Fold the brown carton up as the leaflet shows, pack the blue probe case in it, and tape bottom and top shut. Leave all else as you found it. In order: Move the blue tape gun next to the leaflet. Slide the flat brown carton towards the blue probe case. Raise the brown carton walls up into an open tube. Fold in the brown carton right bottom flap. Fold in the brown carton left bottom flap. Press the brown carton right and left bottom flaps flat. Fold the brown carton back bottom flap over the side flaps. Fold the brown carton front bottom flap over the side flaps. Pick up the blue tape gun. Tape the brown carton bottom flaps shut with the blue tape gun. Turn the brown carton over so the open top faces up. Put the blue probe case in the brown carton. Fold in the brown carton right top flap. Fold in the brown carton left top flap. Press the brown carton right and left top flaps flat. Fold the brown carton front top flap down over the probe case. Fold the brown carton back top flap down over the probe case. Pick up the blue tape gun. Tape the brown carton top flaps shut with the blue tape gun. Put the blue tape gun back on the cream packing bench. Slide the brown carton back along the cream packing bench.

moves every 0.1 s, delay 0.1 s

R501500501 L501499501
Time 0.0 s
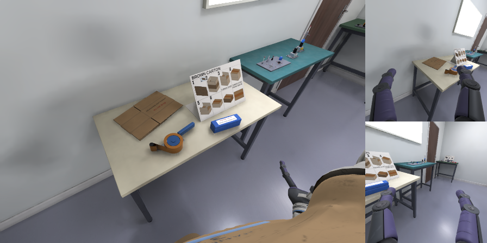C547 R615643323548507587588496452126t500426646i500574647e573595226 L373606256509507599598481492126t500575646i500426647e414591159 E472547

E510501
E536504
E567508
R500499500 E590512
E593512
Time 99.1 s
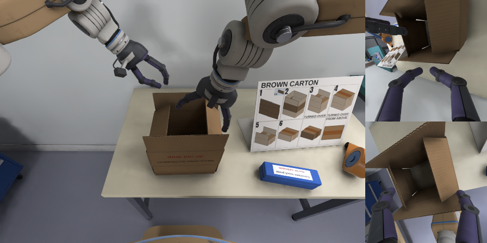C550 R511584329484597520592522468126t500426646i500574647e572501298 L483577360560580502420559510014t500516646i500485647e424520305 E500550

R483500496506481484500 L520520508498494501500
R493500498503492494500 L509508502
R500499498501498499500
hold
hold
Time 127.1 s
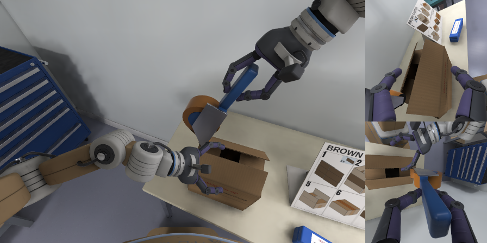C550 R526558325455588514418453533015t500485645i500517648e607494280 L528610303581555519494541409106t500561646i500439647e415586284 E500550

R455514515498500492500t500519492i500463477 L529501518482476492500
R461520513498501492500e438501519 L530502517482475492500
R477528507498501494500 L527504515483477492500
R489535502499500496500 L525507514484478493500e530507488
R497539500500500497500 L516515509490486495500e517503492
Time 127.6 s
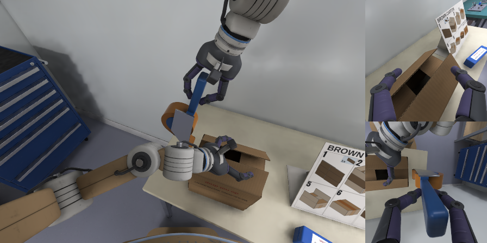C550 R508570331469595508412468535015t500484645i500516647e577492293 L544612313577553535538506408106t500561646i500439647e434593277 E500550

R500539500500501498500 L507522503
R500533499500500498500 L501526500
R500523499 L499525499501499500500
R499511498 L498524499
R500502498500501500500 L499523498
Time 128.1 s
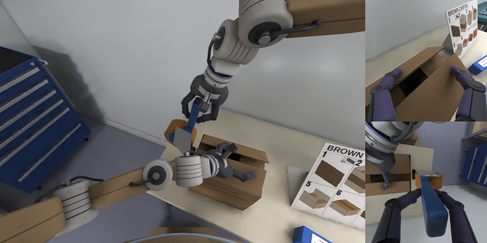C550 R508588332473596507411472535015t500484645i500516647e572502299 L547624315576553539546500411107t500562646i500439647e438595273 E500550

L499521499
L499519499
L499514499
hold
L498507498
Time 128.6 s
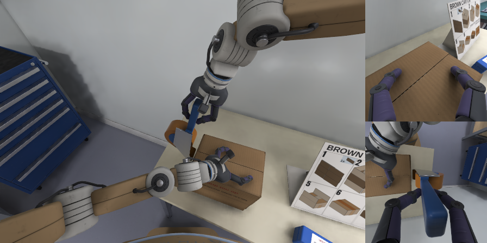C550 R508589332473596507411472536015t500484645i500516647e572503300 L547631316576551540546500411106t500561646i500439646e438597271 E500550

hold
hold
Li500501501
Lt500501501
R501498499
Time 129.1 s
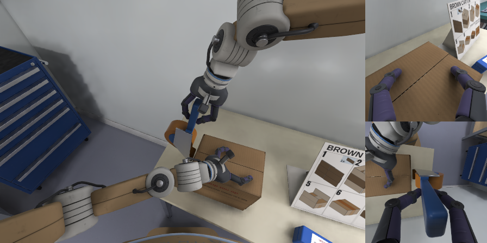C550 R508589332473596507411472536015t500484645i500516647e572503300 L547631316576551540546500411106t500561646i500439646e438597271 E500550

hold
Lt500501500i500501500
hold
hold
R508498495500500499500 Lt500501499
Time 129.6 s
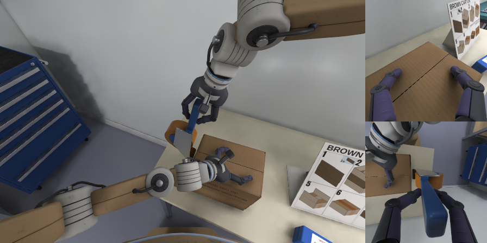C550 R508589332473596507411472536015t500484645i500516647e572503300 L547631316576551540546500411106t500561647i500439647e438597271 E500550

R515498493499500498500
R513497495498500494500 Lt500501499
R505497497496500490500
R499497499495500488500
R498497499495500487500t500523490 Lt500502500
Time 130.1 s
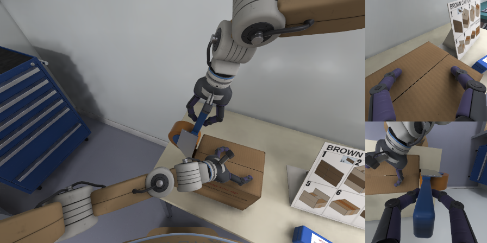C550 R512589331484599502408484537015t500482646i500514646e569501299 L547631316576551540546500411106t500561646i500439646e438597271 E500550

R499497499495500486500
R499496499496500487500t500524489i500468481
R500492498497500491500 Li500500501
R503489497
R506492497
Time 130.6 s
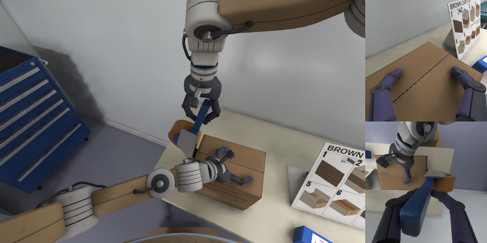C550 R512587331502600495407504537016t500483647i500515645e550501296 L547631316576551540546500411106t500562646i500440647e439597271 E500550

Lt500500501
hold
Li500499500
R505497497
R508492496
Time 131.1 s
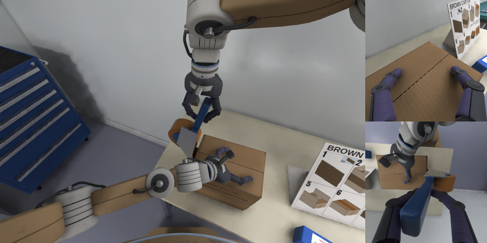C550 R512586331502600496407503537016t500483647i500515645e551500296 L547631316576551540546500411106t500562647i500440647e439597271 E500550

R513487494
R518486492500500500500e515487496 Lt500500499
R520488491501500503500e527487497 Li500498500e500497505
R522490491502500504500
R522492491502500505500
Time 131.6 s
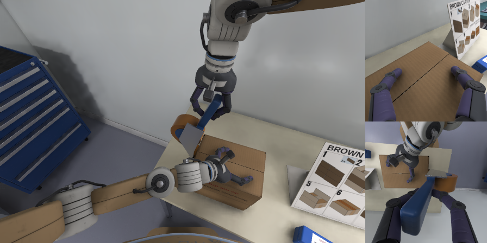C550 R517580329495600499407496537016t500484647i500517645e561495295 L547631315576551540546500411106t500562646i500439647e439596271 E500550

R523494490501500505500
R523496490501500506500
R523498490502500506500
R522500490502499506500
R521501490501499505500 Li500499500
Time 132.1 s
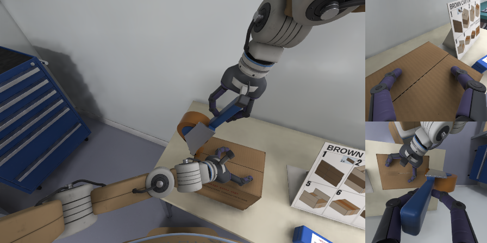C550 R527578325479598506409479537016t500484647i500517645e585494293 L547631316576551540546500411106t500561646i500439647e438596272 E500550

R521501490501500504500
R521501491500500502500t500522488i500465482
R519501491500500501500e517501491 Lt500501501
R512501494
R504501497
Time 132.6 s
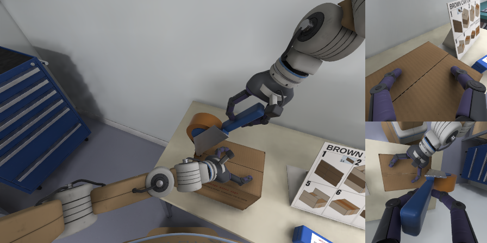C550 R537579321470595509412469535016t500484646i500516645e602498287 L547631316576551540546500411106t500561646i500438647e437596272 E500550

hold
hold
Ri500466483 L496498495499501502500
L491490490499502502500t500502499
L482487481500505502500t500501499
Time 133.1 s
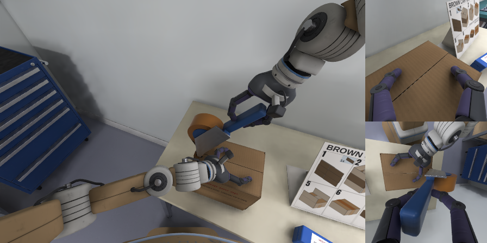C550 R537579321470595508412469535016t500484646i500516645e603497286 L545630314576553538545500411107t500562647i500438647e437596272 E500550

L472491473500508502500t500500499i500501500
L467495470499509501500t500499500
L467497469499510501500
L472500473499509502500e470496500
L477503477499508502500
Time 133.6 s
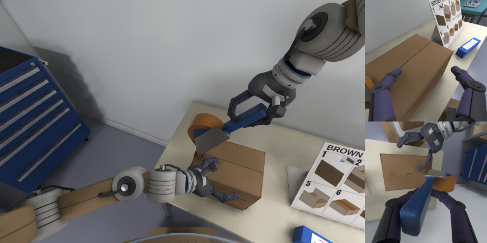C550 R537579321470595508412469535016t500484646i500516645e603497286 L531627300579555527532500405107t500562646i500439647e421598269 E500550

L484506484499506502500
Rt500523488i500467484 L490509490499504501500
L496511494
L498512498
L498510499
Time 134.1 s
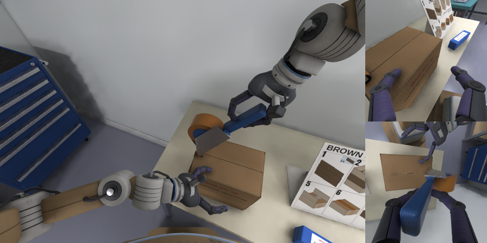C550 R537579321470595508412469535016t500484646i500516645e603497286 L525631294580556521525501403108t500562646i500437646e413597268 E500550

L498509499
Li500503501
hold
R502501498499500499500 Li500504501
R512502493500500500500 Li500504502
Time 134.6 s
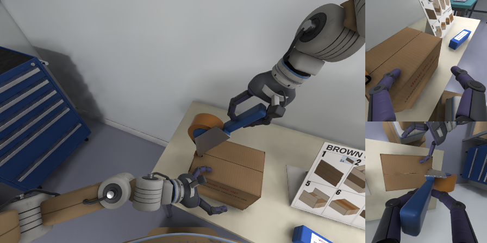C550 R537579321470595508412469535016t500484646i500516645e604498287 L525631295580556522524503403108t500562646i500437646e413598267 E500550

R524503489501499502500
R531504486501499503500 Li500504502
R531505486501500503500 Li500505502
R530505487501500502500
R529505488501500502500t500524487i500468485
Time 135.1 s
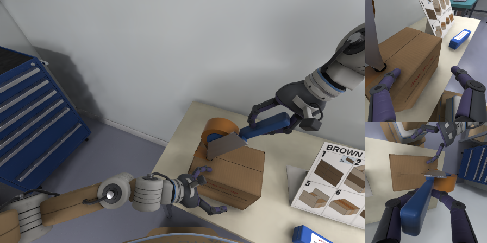C550 R550581316463592511414462534016t500484646i500516645e618503278 L525631295580556522524503403108t500562646i500437646e413598267 E500550

R529505488501500503500e523514474
R529506488500500503500 Li500506501
R529505487501500502500 Li500507501
R530505487501500502500e520527472 L498508499496500501500
R529506487501500502500
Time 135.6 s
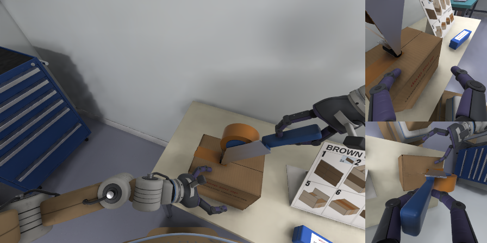C550 R566583310456588514418453532016t500484646i500516645e633514261 L525632295580556522524504403108t500562646i500438646e413598267 E500550

R529506488500500502500 Li500507502
R529506488500500502500
R529506488501500502500 Li500508502
R529506488501500501500
R529506488501500501500
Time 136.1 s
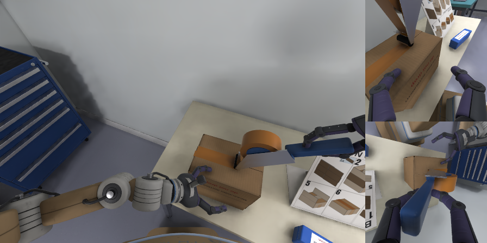C550 R582586304448584517422445530016t500484646i500517645e640529245 L525631295580556522524504403108t500562646i500438646e412598268 E500550

R528506488500500501500 Li500509502
R529507488500500501500
R528506489500500501500e500506485
R527506489500500501500e500501487 Li500509503
R521505491501500501500i500468486e500499489
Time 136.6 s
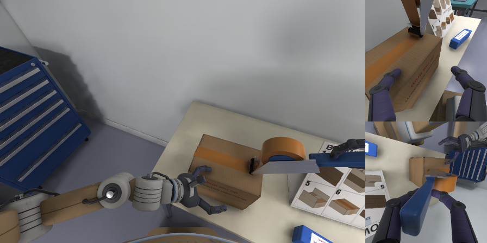C550 R598590298441579519427438529016t500484646i500517645e641539233 L525631295580556522524504403108t500562646i500438646e412598268 E500550

R516503494502500502500 Li500510503
R509502496503500508500
R505502497505500514500e500499490
R503502498506501517500e499496490
R503501498507501517500
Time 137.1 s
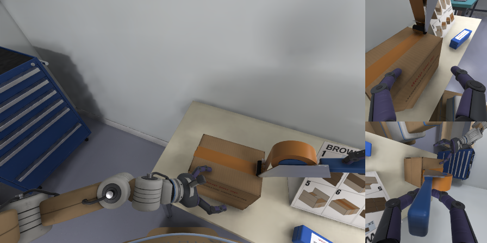C550 R604592296427565524440424524016t500484646i500517646e641540227 L525631295580556523524504403107t500562646i500439647e412598268 E500550

R504500498507500516500i500466483 Li500510502
R506500497506500514500
R510500496503501508500t500521489i500464481
R512501494502501504500 Li500510501
R511504494501500502500
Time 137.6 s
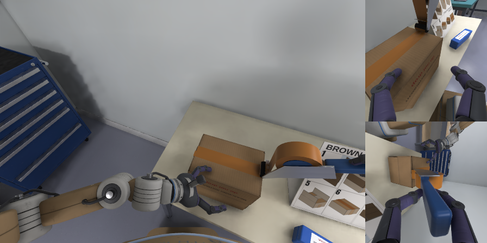C550 R608593294415543530460410516015t500487644i500519648e641539227 L524631295580556523525504403106t500562646i500439647e412598268 E500550

R509506495
R505508497501500502500t500519491
R501509498501500503500
R495507500502500504500
R491506501502500505500 Li500509502
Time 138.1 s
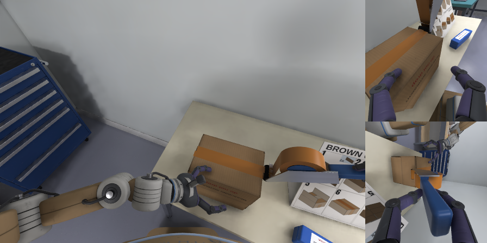C550 R611597293414541530462409515015t500487644i500518648e641538230 L524631295580556523525504403106t500562646i500439646e412598267 E500550

R493508501502500504500
R495512500
R497514499t500524489
R497513499
R497507499 Li500510503
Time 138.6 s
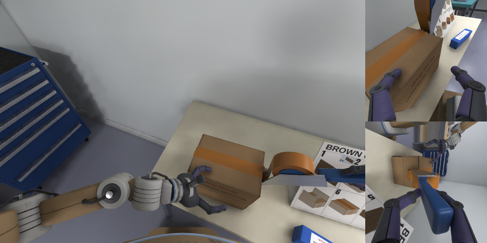C550 R609605294413539530464408514015t500484645i500516648e641539232 L524631295580556523525504403107t500562646i500439646e412598268 E500550

hold
hold
hold
R492490501500500500500
R487485503499500497500 Li500510502
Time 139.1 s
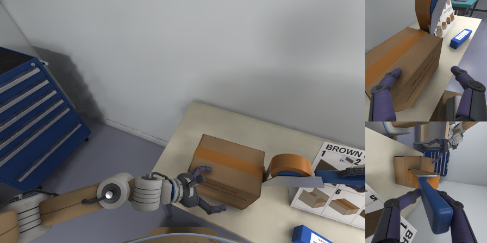C550 R609607294413540530463408515015t500484645i500516648e641540233 L524631295580556523525504403106t500562646i500439647e412598268 E500550

R486483504498500495500
R486484504498500495500e500496491
R485484504498500495500
R486485503498500495500
R486485504499499494500t500523490i500466480
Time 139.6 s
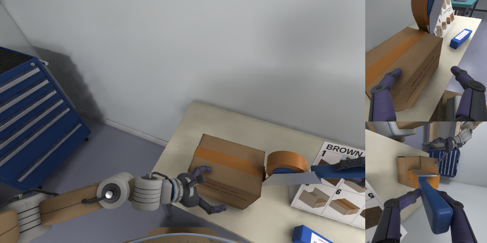C550 R603600296420554527450416520015t500484645i500516648e641538227 L524631295580556523524504403106t500562646i500439647e412598268 E500550

R487486503499499495500
R492490501499500498500
R497495500
R499498499501500502500 Li500510501
R499498499
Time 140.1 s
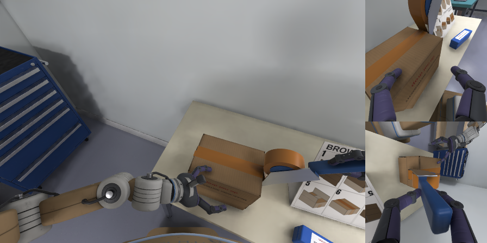C550 R600597298425561525443421523015t500484645i500516648e641538226 L524631295580556523524504403106t500562646i500439647e412598268 E500550

R497497500
R492493502500500498500
R489490503499500495500 Li500510502
R491492502499500497500
hold
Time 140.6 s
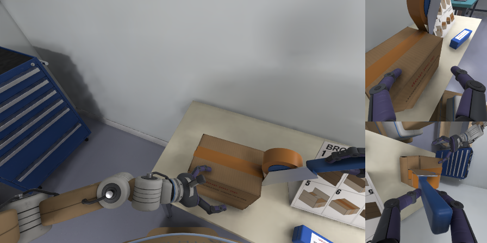C550 R597595299429566524438425524015t500484645i500516648e641537226 L524631295580556523524504403106t500562646i500439646e412598268 E500550

hold
hold
R508498500501500501500 L496492492t500494500i500513501
R518499502 L493477488t500488500i500515501
R522499502500500501500t500522491i500465479 L488469495497501499500i500511500
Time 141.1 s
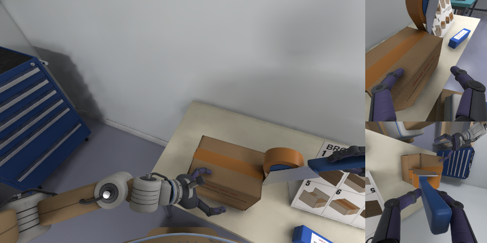C550 R601595299429566524438425524015t500484645i500516648e641537228 L523627292579557521525502403091t500556646i500449647e411597268 E500550

R521499503500500500500 L479473504498502500500t500492500i500504500
R519497510 L468479515499504500500t500496500i500504500e474475522
R518494519 L459485525499505500500t500495500i500504500
R516492527500500500500 L457489530499505500500t500503500
R514491531 L456489531499506500500t500493500i500516498
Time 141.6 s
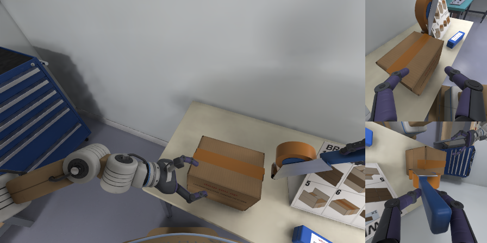C550 R611595306429567524438426525015t500484645i500516648e641535236 L508618300580558516519500402075t500547646i500456647e400588275 E500550

R512489531 L457489530500506500500t500497500i500501500
R510487530e488486546 L457489530500505500500i500498500
R504481526500500499500e489480538 L456489529500505500500t500499500
R498473521500500496500e488478526 L456488530500506499500
R490468515499500495500e492478514 L456489530500506500500
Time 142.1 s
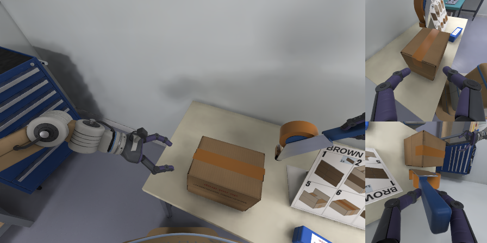C550 R617588321431568523436427525015t500484645i500516648e637529257 L485613316581558508509500400069t500544646i500458647e385574277 E500550

R485465510498500495500e493478509 L457489529500505500500
R484464509498500495500e492477509 L458489528500505500500
R484465509499500496500e491477509 L461490527500505500500
R489477505499500498500e493484506 L476494517
L492497505
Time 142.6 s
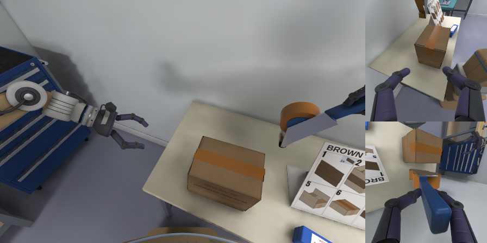C550 R611571328438576521429435527015t500484645i500516648e634517262 L464607332582557500500500400070t500543646i500457647e381562282 E500550

hold
Rt500521491i500464478
hold
R498497498501500501500
L498500499
